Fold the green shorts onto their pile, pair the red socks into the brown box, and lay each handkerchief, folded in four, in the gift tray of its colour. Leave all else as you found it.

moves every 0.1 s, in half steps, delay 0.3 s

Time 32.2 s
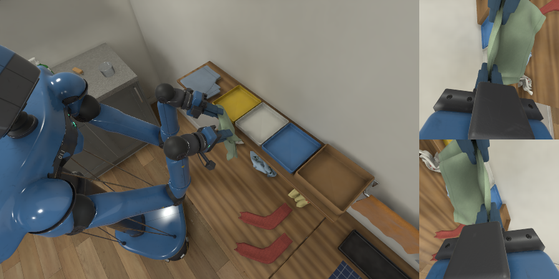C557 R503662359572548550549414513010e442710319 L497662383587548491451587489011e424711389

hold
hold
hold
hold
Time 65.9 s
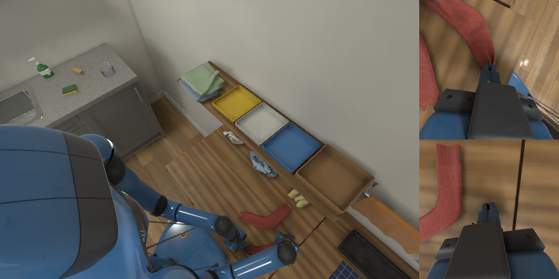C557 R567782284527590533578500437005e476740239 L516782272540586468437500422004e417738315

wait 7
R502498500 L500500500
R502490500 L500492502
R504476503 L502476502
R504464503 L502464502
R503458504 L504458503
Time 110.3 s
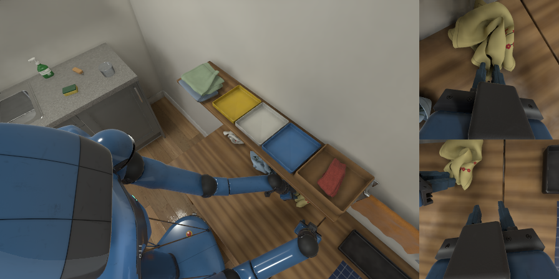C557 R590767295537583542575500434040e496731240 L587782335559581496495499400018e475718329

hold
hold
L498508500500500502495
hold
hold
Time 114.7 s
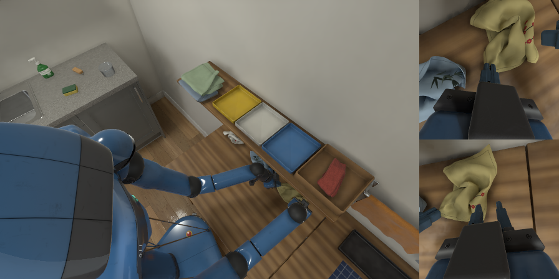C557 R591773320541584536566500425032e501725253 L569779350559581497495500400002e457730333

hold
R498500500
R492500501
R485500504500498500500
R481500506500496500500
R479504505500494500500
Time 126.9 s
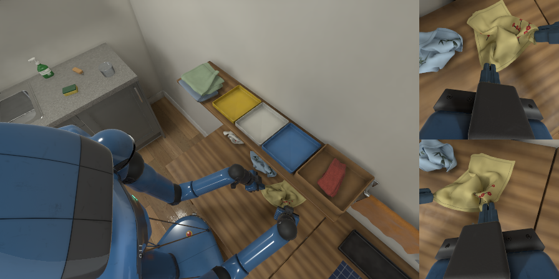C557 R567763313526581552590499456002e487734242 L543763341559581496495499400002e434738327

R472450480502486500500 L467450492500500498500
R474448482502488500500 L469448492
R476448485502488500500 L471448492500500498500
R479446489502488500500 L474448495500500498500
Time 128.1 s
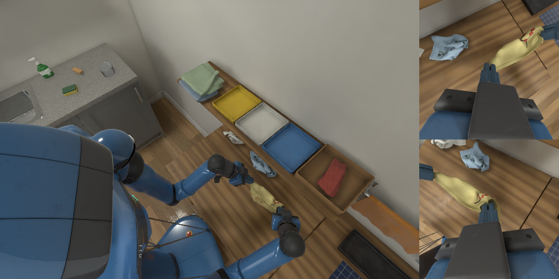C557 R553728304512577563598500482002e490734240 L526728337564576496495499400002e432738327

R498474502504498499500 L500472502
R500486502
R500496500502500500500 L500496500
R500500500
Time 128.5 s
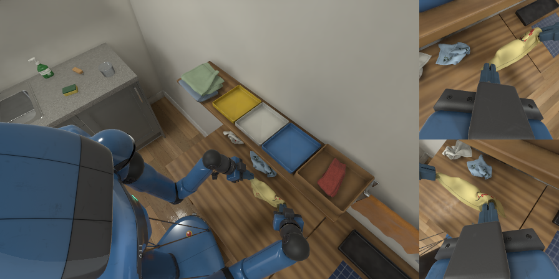C557 R553718305511573567599500484002e495732241 L526717338569572496495500400002e436738328

hold
hold
hold
hold
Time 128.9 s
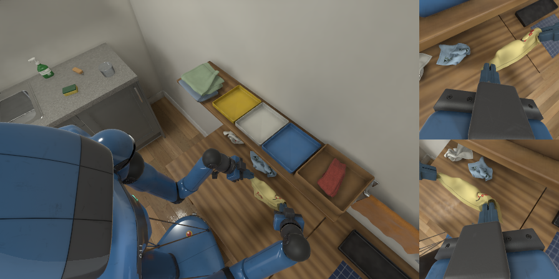C557 R553717305511572568599500484002e495731241 L526716338569572496495500400002e438737328

R500500502
hold
hold
R498498500
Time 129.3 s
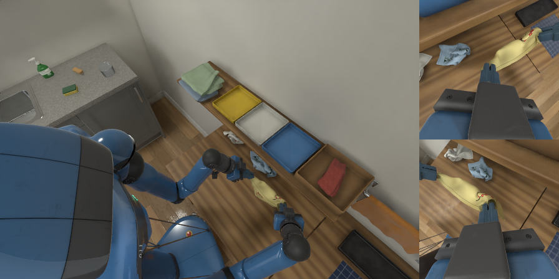C557 R553717305511572568599500484002e495731241 L526716338569572496495500400002e438737328

hold
hold
hold
hold
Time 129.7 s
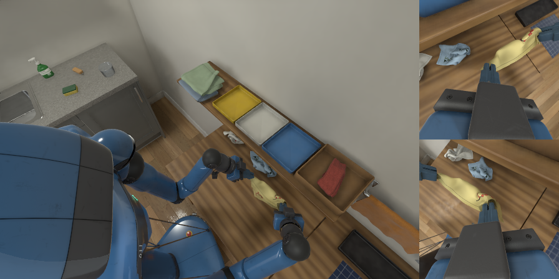C557 R553717305511572568599500484002e495731241 L526716338569572496495500400002e438737328

hold
hold
hold
hold
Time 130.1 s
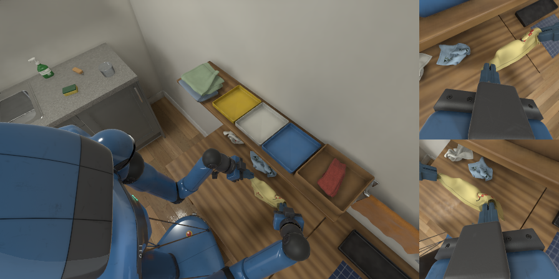C557 R553717305511572568599500484002e495731241 L526716338569572496495500400002e438737328

hold
hold
hold
L500500500
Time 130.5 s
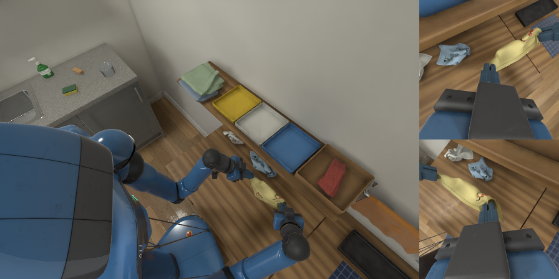C557 R553717305511572568599500484002e495731241 L526716338569572496495500400002e438737328

R500500498 L500502502
R503502496498500500500 L497502504
R503502494 L497502506500500502500
R503500494498500500500 L497504506
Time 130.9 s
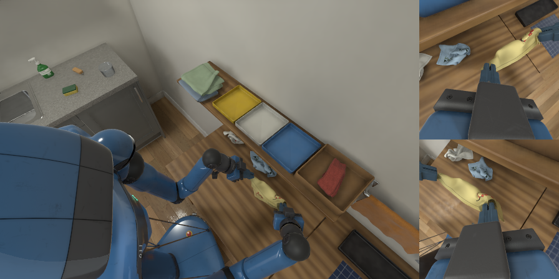C557 R553717305511572568599500484002e495731241 L526717338569572496495500400002e438737328

R505502495498500502500 L497504508502500502500
R505502495498500502500 L497504508502500502500
R503502496 L497502506500500502500
R503500496498500500500 L497502504500500502500
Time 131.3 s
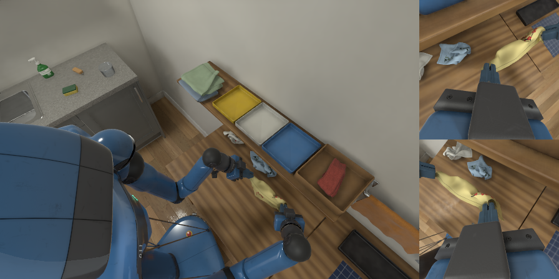C557 R553717304511573567599500484002e496731241 L525717339568573496495500400002e437737329

hold
R500500498 L500500502
hold
hold
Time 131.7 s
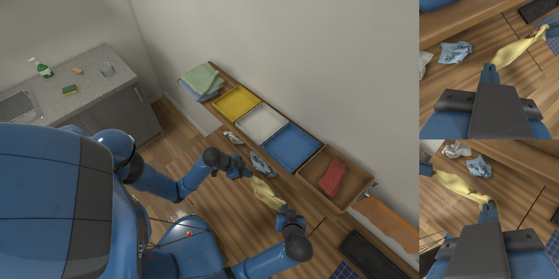C557 R554718303511574566599500484002e497731241 L525718341567574496495500400002e437737329

hold
hold
hold
hold
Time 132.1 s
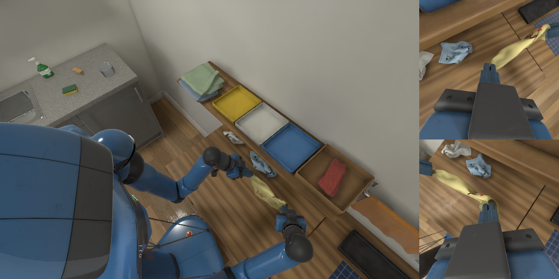C557 R554718303511574566599500484002e497731241 L525718341567574496495500400002e437737329

hold
hold
hold
hold
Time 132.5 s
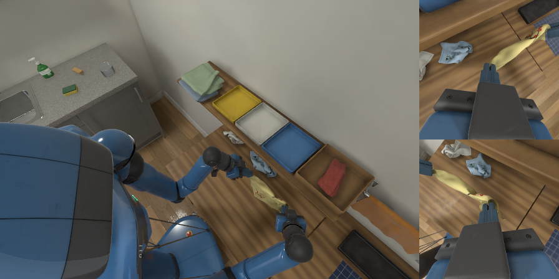C557 R554718303511574566599500484002e497731241 L525718341567574496495500400002e437737329

hold
hold
hold
hold
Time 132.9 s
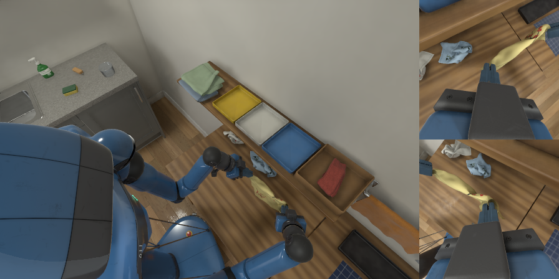C557 R554718303511574566599500484002e497731241 L525718341567574496495500400002e437737329

hold
hold
hold
hold
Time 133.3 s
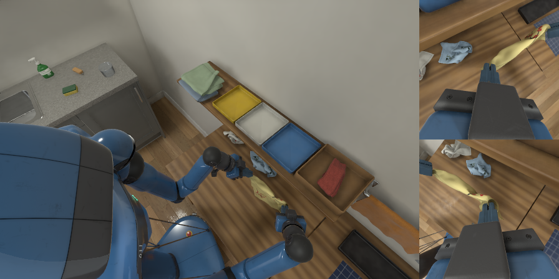C557 R554718303511574566599500484002e497731241 L525718341567574496495500400002e437737329

hold
hold
R503504504 L502504502
R507508507 L505508507
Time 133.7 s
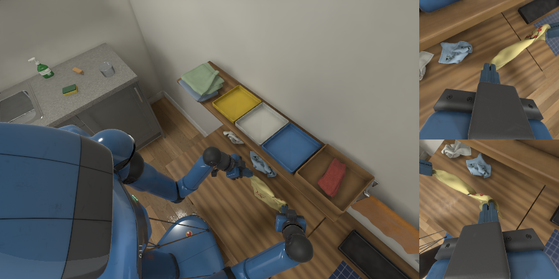C557 R554718303511574566599500484002e497731241 L525718341567574496495500400002e437737329

R515514512 L513514510
R520522515 L517520512
R520530515 L518528514
R518532514 L518532516
R515536512 L515534512500500502500
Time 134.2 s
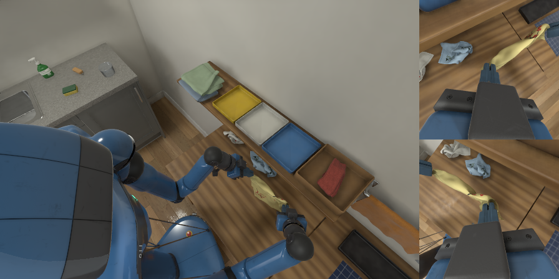C557 R556720305510574566599500484002e497731242 L526720342567574496494500400002e437737329

R511538509 L509536509
R507540505498500500500 L505540507502500502500
R504542503496500501500 L503542504501500504500
R500540500496500501500 L500542500501498506500
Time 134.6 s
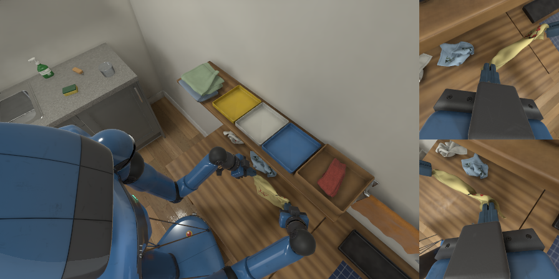C557 R560727308510574566599500485002e496731242 L530727345567574496494500400002e435738329

R495538495494500499500 L495540495
R484532486 L483532488500500502500
R475526479498500500500 L474524481499500504500
R471520474498500502500 L469518476
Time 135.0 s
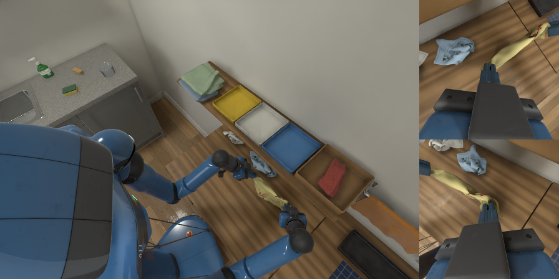C557 R561736309510576564599500485002e494732241 L531736346564577497495500400002e432738328

R469518474498500502500 L467518476500500502500
R471520476496500499500 L469520478
R473522478 L471520478500500502500
R473524478498500502500 L473524478501500504500
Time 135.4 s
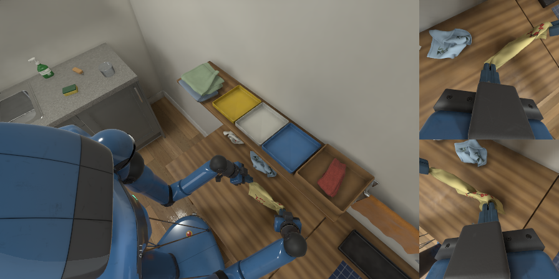C557 R557742305510578562599500485002e488735238 L526742342563578497495500400002e425739326

R475526479498500502500 L475526479
R475528479 L475528479500500502500
R475530479498500500500 L474528481500500502500
R474528481496500501500 L474528481500500502500
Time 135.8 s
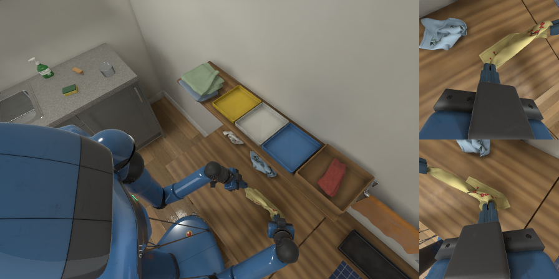C557 R550747300509579561599500485002e480737234 L520747337561579497495500400002e416740323

R476528481 L474530481500500502500
R476528481498500500500 L474532481499500504500
R474528481498500500500 L474530481
R474530481 L476528481500500502500
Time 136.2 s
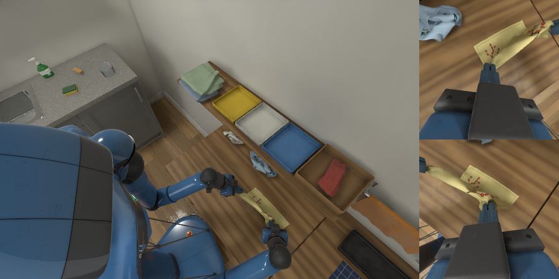C557 R545754295509580559599500484002e473739230 L514753333560580497495500400002e407740322

R477530479498500500500 L474530481
R477528479496500501500 L474530481500502502500
R477528479 L474528481
R477528479498500500500 L474528481502500502500
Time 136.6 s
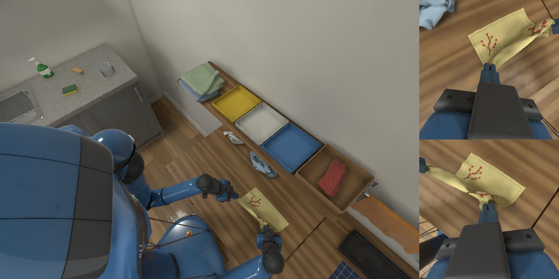C557 R539760291509581558599500485002e465740227 L509760328558581497495500400002e400738321

R474530481498500500500 L474528481501500504500
R474530481498500500500 L475528479
R475528479498500500500 L475528479500500502500
R475526479498500502500 L474526481500500502500
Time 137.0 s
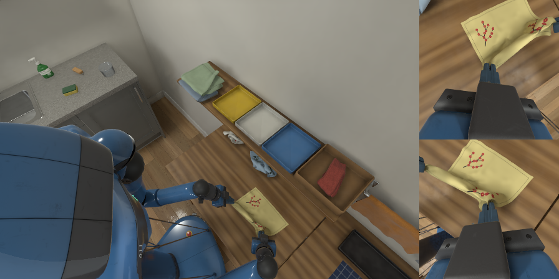C557 R534767286509582556599500485002e458740224 L503767324557582497495500400002e392737322

R475528479498500502500 L474526481500500502500
R475528479498500500500 L473526478500500502500
R473524478498500500500 L473526478500500502500
R473520478 L473522478
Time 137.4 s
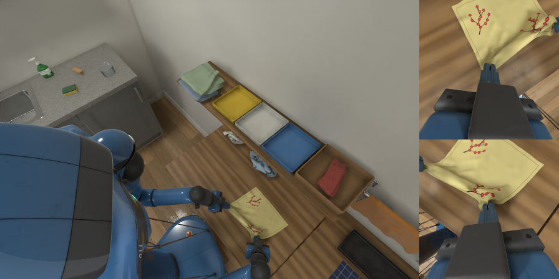C557 R528773281508583555599500485002e450739221 L498773320556583497495500400002e386735325

R476518481498500500500 L477518479
R482514486 L482514486
R487510490 L489508491
L495504495
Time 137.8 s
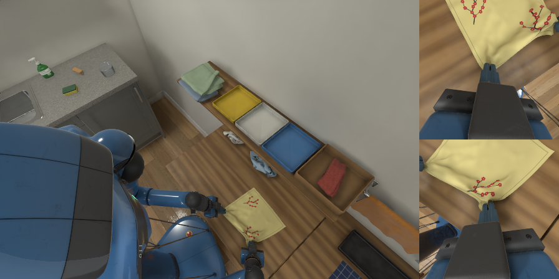C557 R523779277508584554599500485002e443738219 L492779315555584497495500400002e381733329

hold
R500500500
hold
hold
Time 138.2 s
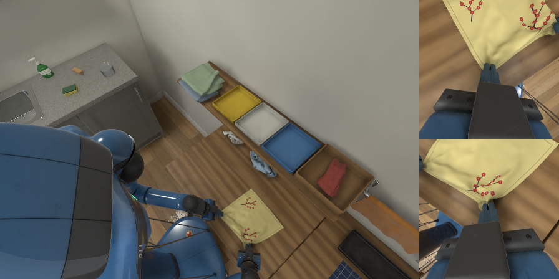C557 R520781274508584554599500485002e439737218 L489781312555584497495500400002e379732332

R500502500 L500502500
R500504498500500500506 L500504500500500500514
R500504498 L498504502500500500505
R501504496500500500512 L498504502500500500510
R503502494
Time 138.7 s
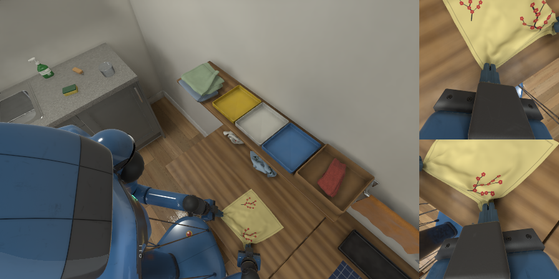C557 R520781274508584554599500485002e439737218 L489781312555584497495500400002e379732332

R503500494500500500518 L500500502500500500504
R501500494
R501500494500500500505 L500500500500500500503
R501500494
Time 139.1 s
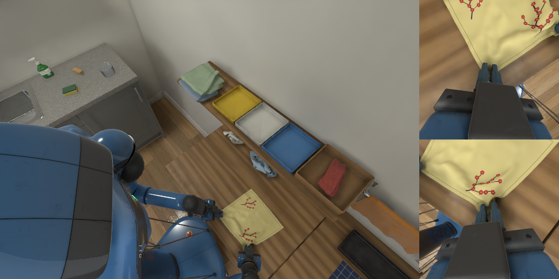C557 R520782273508584554599500485019e439737218 L489782313554584497495500400013e379731332

R501500494500500500505 L498498500500500500504
R501500492
R501500494
hold
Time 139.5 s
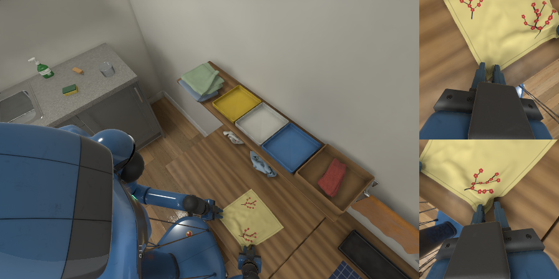C557 R520782272508584554599500485030e439737219 L489782313554584497495500400024e379731332

R498500498
hold
R500498500
R500492498 L496492499
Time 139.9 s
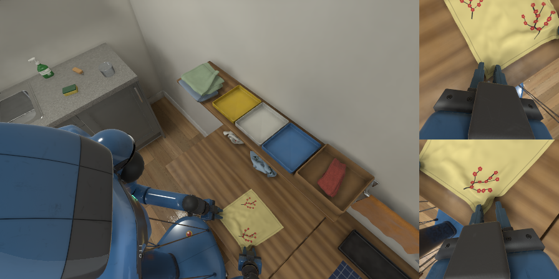C557 R521782271508584554599500485030e439737219 L488782313554584497495500400024e378731332

R501484494498498500500 L494484501500504502504
R501470490496496501500 L490472503501508504500
R504460488496494501505 L490460503501510504508
R503456492494490501500 L494456503501516508500
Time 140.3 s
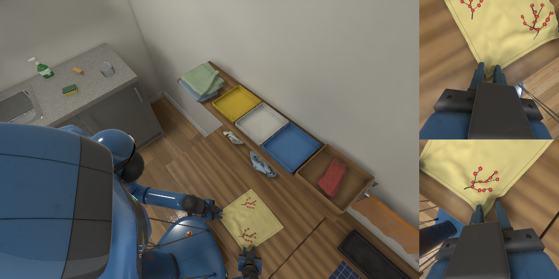C557 R520781271508584554599500485030e438737219 L488781313554584497494500400024e378731332

R506456499490482499500 L501458506502522512510
R511460508490476501500 L515462510504526513500
R520466517490476501500 L524466513504528515500
R526472519490476501500 L532472514502526514500
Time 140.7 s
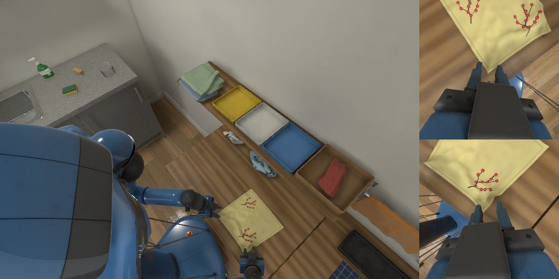C557 R521772269505586550600500491035e441738220 L486772314549587492484500401036e378731329

R526478519490478501505 L534478515502524512504
R520486517494484501500 L527486512503518508500
R513492510496492499500 L517490508501510504500
R505496505498496500500 L508496503502504502500
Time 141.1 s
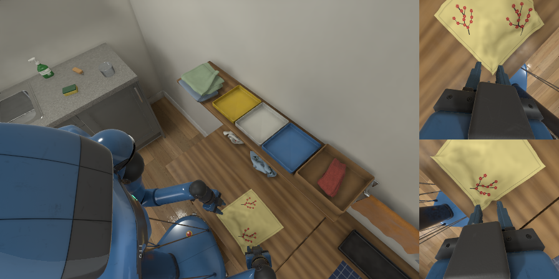C557 R525765272496590543600500510040e455740223 L492765316538591485464500407040e391736323

R500498502 L502498500
hold
hold
R503500504500496498500 L506500503500504500500
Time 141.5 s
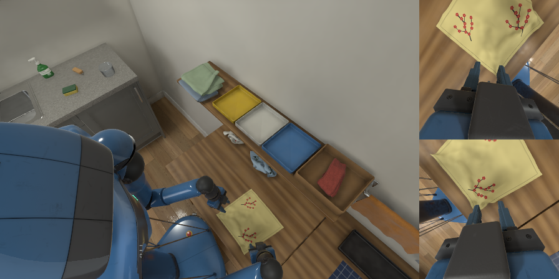C557 R528764274493591540599501516040e462740225 L495764318534593484458500409040e401739322

R507502509498492498500 L514502504500510500500
R510504515496488499500 L521506507502516502500
R512506520496482499500 L527510508502522502500
R515512522496478497500 L531512508502526502500
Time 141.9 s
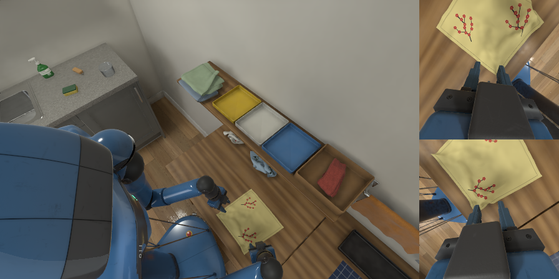C557 R528764275493591540598500518040e462740226 L496764318534593483456500410040e402739322

R515516524494476497500 L531516510502528502500
R513518522494476497500 L529520510503528504500
R512520520494476497500 L525522507503528504500
R510524517494476497500 L522524505502530502500
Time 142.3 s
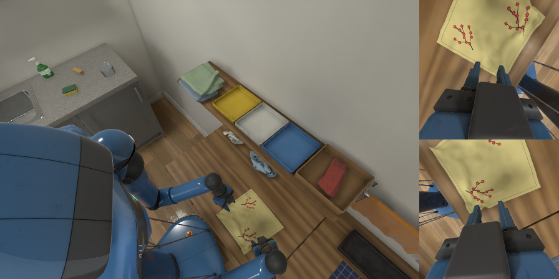C557 R531766279489593536595499532040e468740228 L502766320529593479441500420040e410740322

R510526515494476497500 L520526505502528502500
R508528513496480497500 L517528506502522502500
R509530511498486498500 L513530506502518500500
R507534511 L512532504502510500500
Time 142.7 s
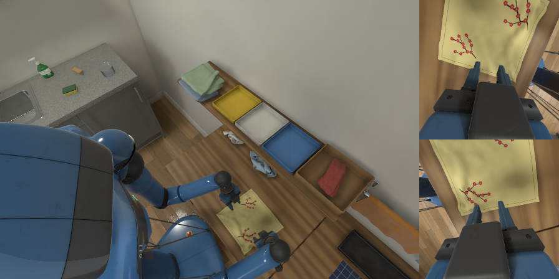C557 R534771283484594529587500549040e474739232 L508772321521595475424500435040e419740324

R505532509500498500500 L510534503
R503524504 L506526503
R502516502 L504516503
R500508500 L502506500
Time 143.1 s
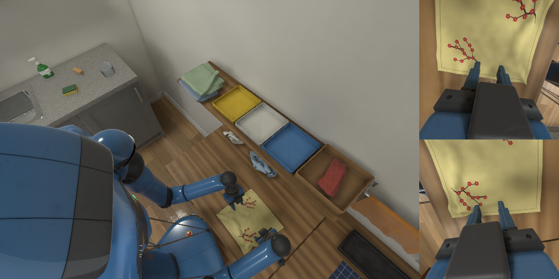C557 R535778286483595526582500557040e477738234 L511779322517595474417499444040e423740324

hold
R500500500
hold
L500502500
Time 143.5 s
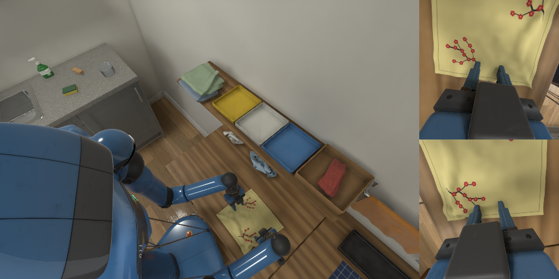C557 R536781286482595526582500557040e477738234 L512782323517595474418500443040e424740325

R500504500 L500506500
R500508500 L498508500
R500508500 L498508500
R498506500 L500506500
R498504500 L500506500
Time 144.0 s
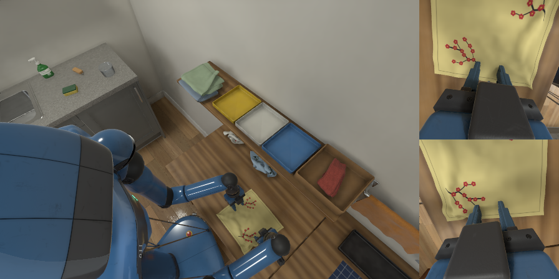C557 R536782287483595526582500557040e477738234 L512783323517595474418500443040e423740324

R500506500
hold
R500506500500500500493 L500504500500500500494
hold
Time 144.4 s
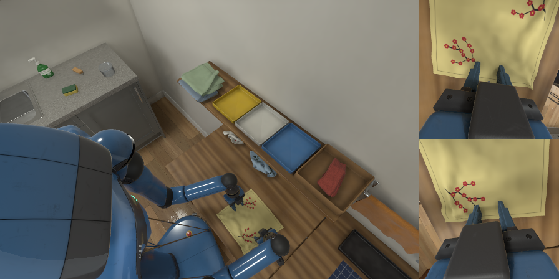C557 R536783287483595526582499557040e476738234 L511783323518595474418500443040e423740324

R500504500
R500504500500500500504
L500504500500500500497
hold
R500504500500500500493 L500504500500500500496
hold
